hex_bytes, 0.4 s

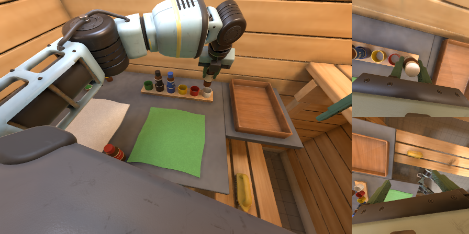R 329 198 86, 0 100 0, 26 0 -97, 110. L 143 301 435, 6 94 34, 98 0 -18, 33. Base. Head 20 54. Camera 1220, 0 81 58, 100 0 0

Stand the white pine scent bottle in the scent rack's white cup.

80080080080080080000076C849870800800800FFF800800800800800
